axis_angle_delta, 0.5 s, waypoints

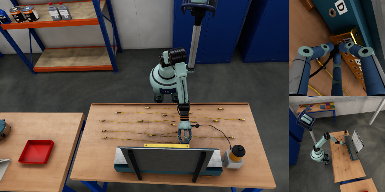R 622 109 64, 84 1 -54, 28 -87 42, 13, tips 0 -16 146, 11 6 145, -13 8 147. Base. Camera 1204 -18 1310, -62 -11 -78, -6 99 -10

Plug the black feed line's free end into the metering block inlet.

position: -0.6 0.0 -0.1; rotation: -0.17 -0.98 -0.13 1.9; gripper: 2.0; thumb: 0.0 -0.3 0.0; index: 0.4 0.3 0.1; middle: -0.2 0.1 0.0
base: 0.0 0.0 0.0
